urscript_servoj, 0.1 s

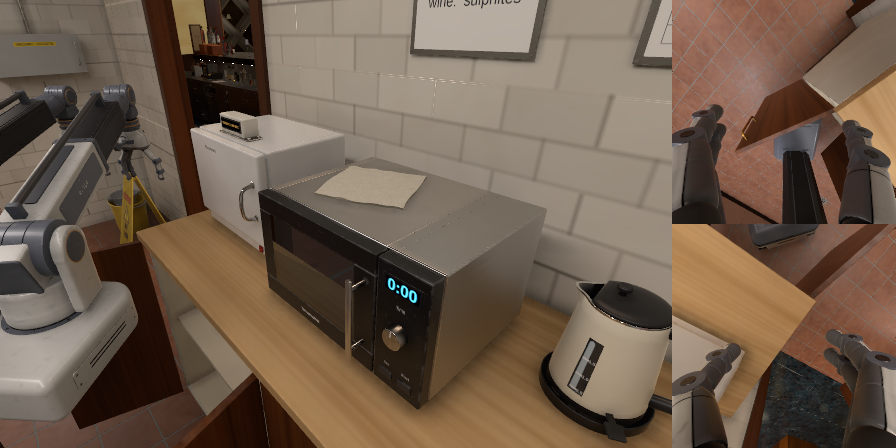R joints -11 107 182 -2 -105 -70, 627 -72 1109, 4 -3 -100, 17 98 -3, 94, tips 0 -58 146, 12 53 147, -12 53 147. L joints 0 105 234 0 -105 90, 684 170 1098, 0 0 -100, 0 -100 0, 126, tips 0 75 145, 12 -74 147, -12 -74 147. Torso joints 668. Camera -491 -765 1520, 89 6 -46, 6 -100 -1
servoj([-0.1857, 1.8691, 0.182, -0.0422, -1.8355, -1.2247]) # right
rq_move(65) # right
set_thumb([0.000, -0.058, 0.146]) # right
set_index([0.012, 0.053, 0.147]) # right
set_middle([-0.012, 0.053, 0.147]) # right
servoj([0.0005, 1.8273, 0.234, 0.0003, -1.8284, 1.5706]) # left
rq_move(0) # left
set_thumb([0.000, 0.075, 0.145]) # left
set_index([0.012, -0.074, 0.147]) # left
set_middle([-0.012, -0.074, 0.147]) # left
set_torso([0.668])

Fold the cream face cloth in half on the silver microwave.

servoj([-0.1309, 1.9227, 0.151, -0.0772, -1.8623, -1.1524]) # right
rq_move(97) # right
set_thumb([0.000, -0.051, 0.146]) # right
set_index([0.012, 0.042, 0.147]) # right
set_middle([-0.012, 0.042, 0.147]) # right
